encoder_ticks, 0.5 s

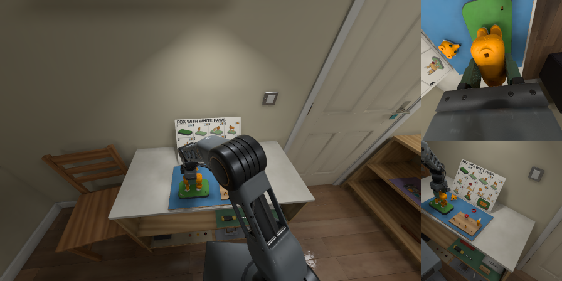R joints -37 36 97 -1 47 119, 446 292 128, 0 -1 -100, -99 -15 0, 47. Torso joints 505. Base. Camera 23 172 761, 75 4 -66, 6 -100 0
1625,2460,3152,2042,2580,3404,47,505,0,0,2048

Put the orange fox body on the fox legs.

1624,2473,3154,2045,2565,3402,37,505,0,0,2048
